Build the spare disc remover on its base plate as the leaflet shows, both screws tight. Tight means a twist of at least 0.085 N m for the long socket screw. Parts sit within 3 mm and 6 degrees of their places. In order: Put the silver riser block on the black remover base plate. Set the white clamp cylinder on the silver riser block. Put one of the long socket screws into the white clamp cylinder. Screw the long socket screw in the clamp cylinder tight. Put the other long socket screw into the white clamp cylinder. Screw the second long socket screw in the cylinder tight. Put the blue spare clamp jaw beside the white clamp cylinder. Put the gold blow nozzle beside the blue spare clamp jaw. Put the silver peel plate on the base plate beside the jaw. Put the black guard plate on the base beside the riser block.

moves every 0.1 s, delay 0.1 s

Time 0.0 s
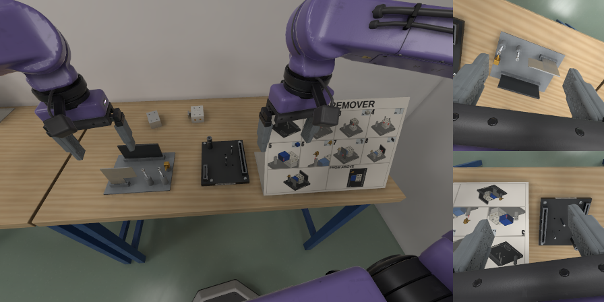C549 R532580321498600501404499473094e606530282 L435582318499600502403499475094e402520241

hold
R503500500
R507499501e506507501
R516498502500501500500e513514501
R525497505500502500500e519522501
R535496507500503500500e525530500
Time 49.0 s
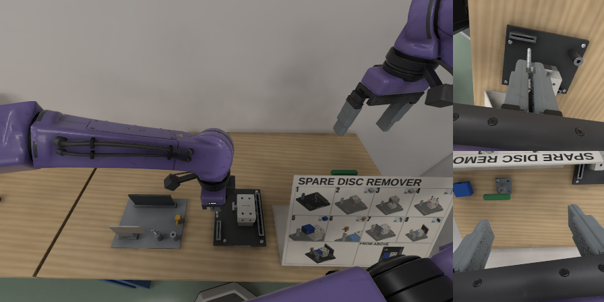C549 R575577328499600501401499484094e627563277 L498623306501600500501500600009e425537278

L540500506e536505510
L541499506e537506509
L538501506e535507508
L534503506e531508507
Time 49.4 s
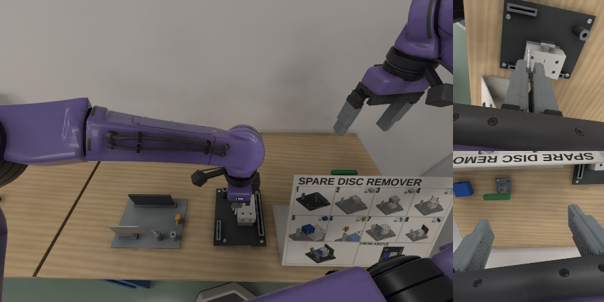C549 R575576328499600501401499484094e627563277 L510623308501600500501500600009e434538281

L526506506e525508505
L520506505e519508504
L513505504e513507503
L509504503
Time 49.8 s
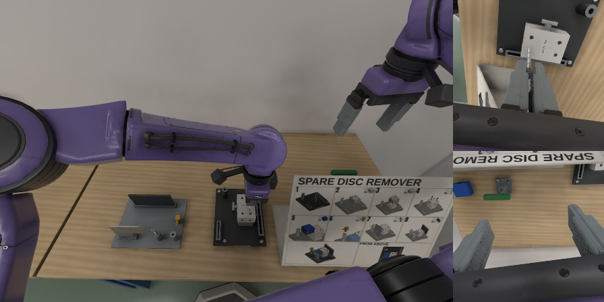C549 R575577328498600501401499484094e627563277 L519625310502600500501500600009e445542283

hold
L502501501
hold
hold
L499501500
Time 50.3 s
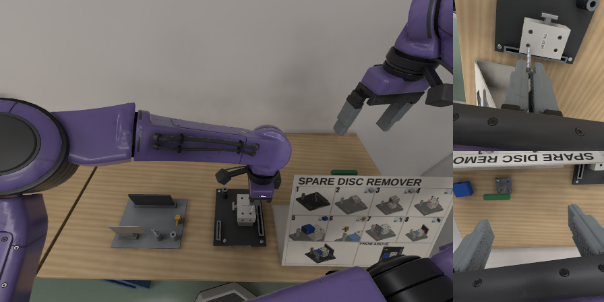C549 R575577328498600501401499484094e627563277 L521625311502600501501499600009e446542284

L498503499
L497504499
L497504499
hold
hold
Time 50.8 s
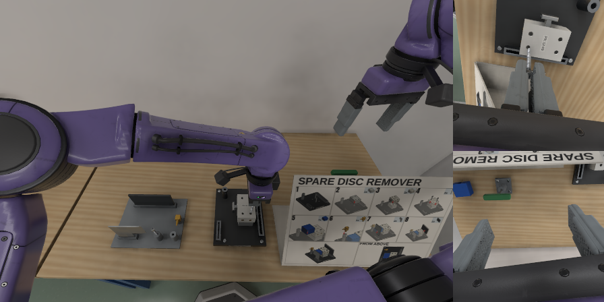C549 R575577328498600501401499484094e627563277 L520626311502600501501499600009e446542284

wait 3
L500501499
hold
L500502499
hold
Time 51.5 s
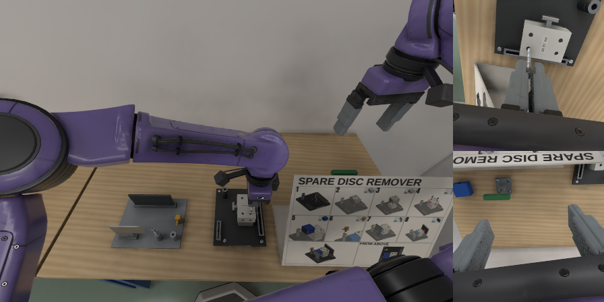C549 R575577328498600501401499484094e627563277 L520627311502600501501499600009e446543284

L499502499
L499502500
L499502500
L500502500
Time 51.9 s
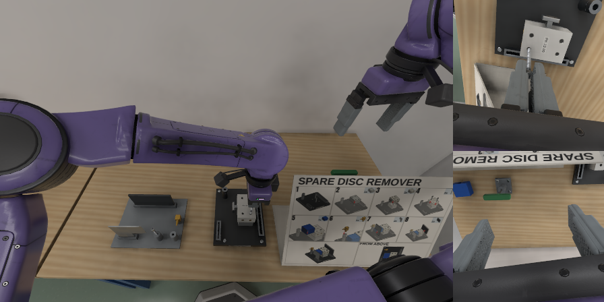C549 R575577328498600501401499484094e627563278 L520627310502600501501499600009e446543284

L500503500
hold
L500503500
L500502500
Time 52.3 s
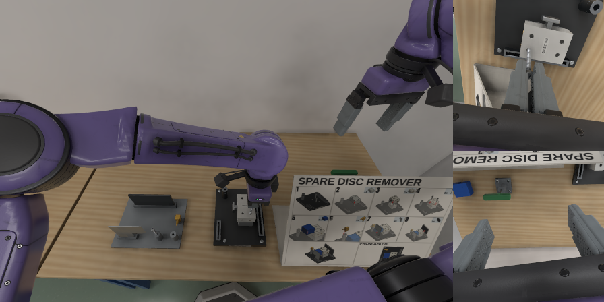C549 R575577328498600501401499484094e627563278 L520628311502600500501500600009e446543284

L500503499
L500503500
L500504500
L500505500
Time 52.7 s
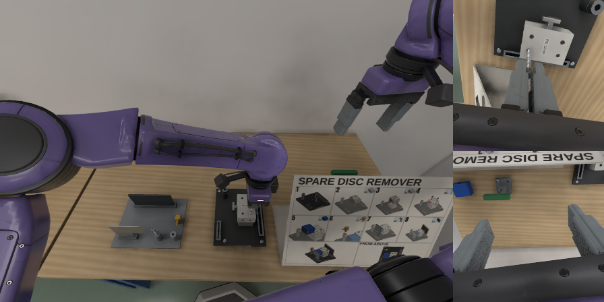C549 R575577328498600501401499484094e627563278 L520629310502600500501500600009e446544284

L500505499
L499506499
L499505500
hold
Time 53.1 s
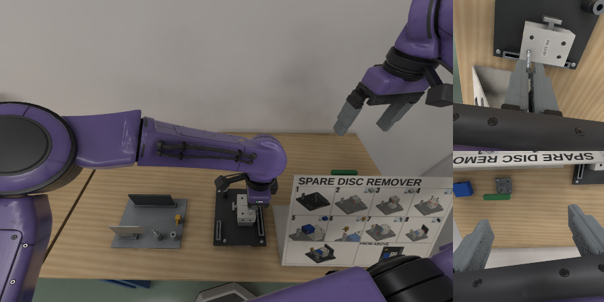C549 R575577328498600501401499484094e627563277 L520631310502600501501499600009e446544285

hold
hold
L500501500
L500502500
L500504500
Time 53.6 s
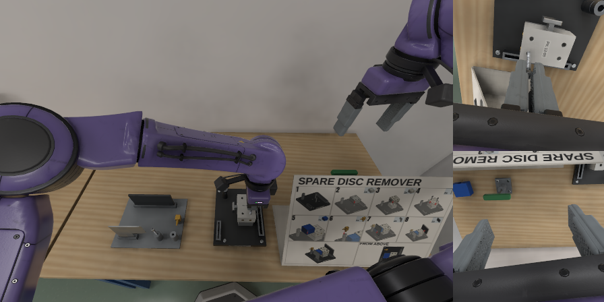C549 R575577328498600501401499484094e627563278 L520632311502600500501500600009e447545285

L500505500
L500506500
L500506500
L500506500
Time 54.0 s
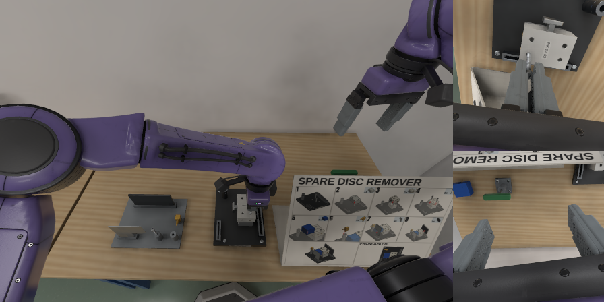C549 R575577328498600501401499484094e627563277 L520634311502600500501500600009e447545285

L500506500
L500507499
L499507500
L499507500
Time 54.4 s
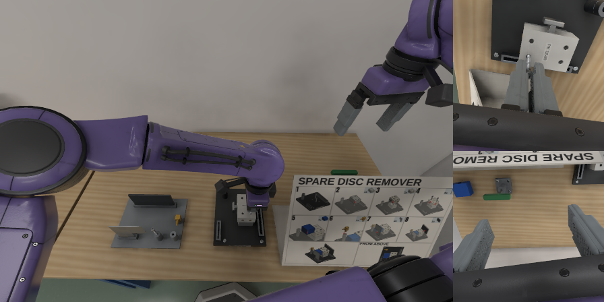C549 R575577328498600501401499484094e627563278 L520636311502600500501499600009e447546285

L499506500
L499506500
L499506500e500505503
L500507500e500506503
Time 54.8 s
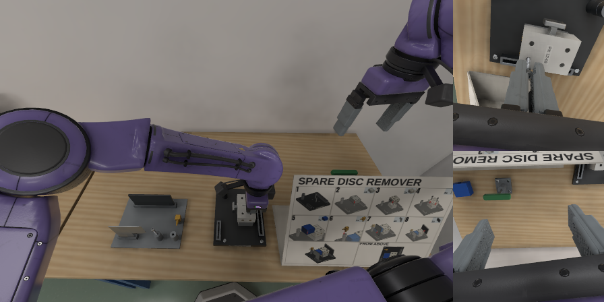C549 R575577328498600501401499484094e627563277 L520638311502600500501500600009e448547286

L500507500
L500506500
L500506500
L500505500
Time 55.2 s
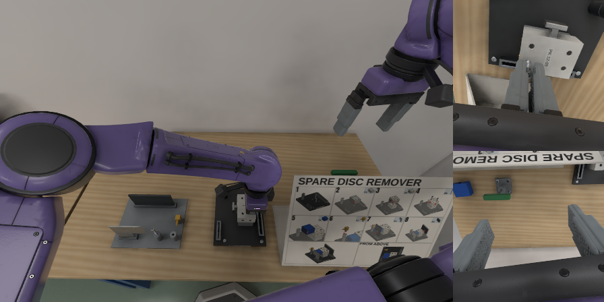C549 R575577328498600501401499484094e627563277 L520641311502600500501500600009e448549287

L500506499
L501505500
L501506500
L500505500
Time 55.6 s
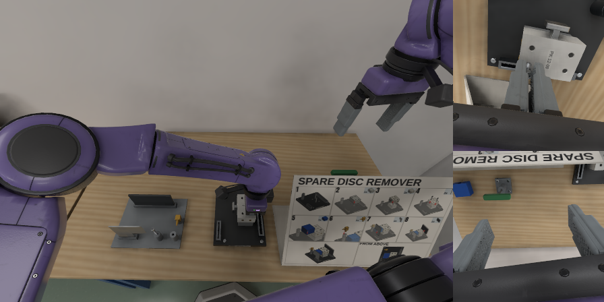C549 R575577328498600501401499484094e627563277 L520643311502600500501499600009e449550287

L500504500
L499503500
hold
hold
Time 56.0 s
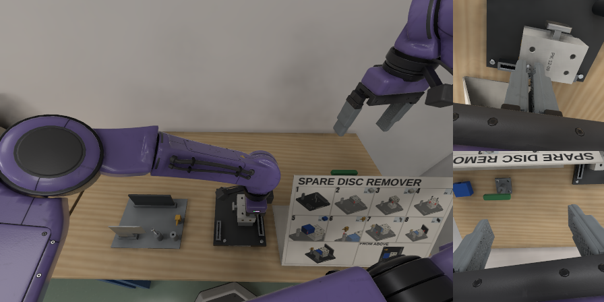C549 R575577328498600501401499484094e627563277 L520644311502600500501499600009e449551287

L500501500
hold
L500502500
L500502500
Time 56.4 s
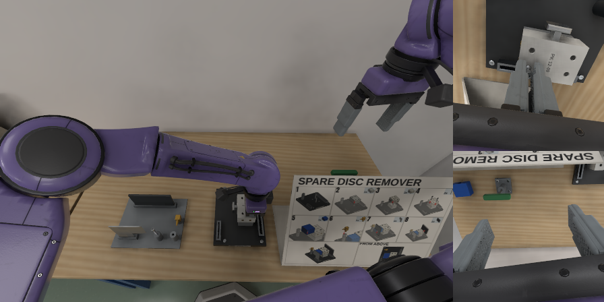C549 R575577328498600501401499484094e627563278 L520645311502600500501499600009e449551287

L500502500
L501502500
hold
L500502499
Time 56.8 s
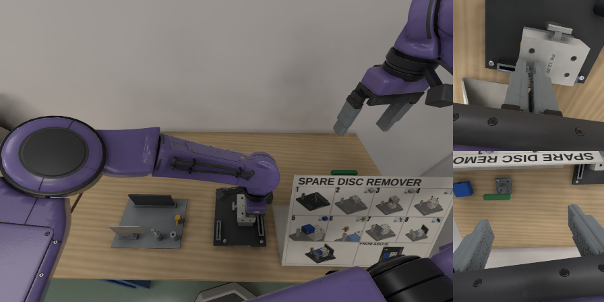C549 R575577328498600501401499484094e627563278 L520645311502600500501500600009e450551288

hold
L500502500
hold
L500501500
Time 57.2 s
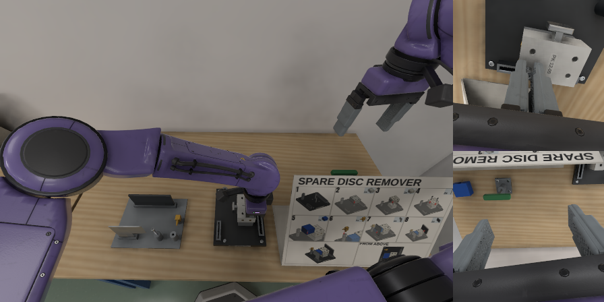C549 R575577328498600501401499484094e627563278 L520646311502600500501500600009e450551288

L500502500
hold
L500502500
L500501500
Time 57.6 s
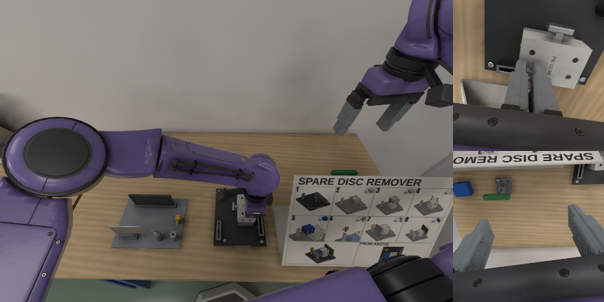C549 R575577328498600501401499484094e627563278 L520647311502600500501500600009e450552288

hold
L500502501
hold
L500500500
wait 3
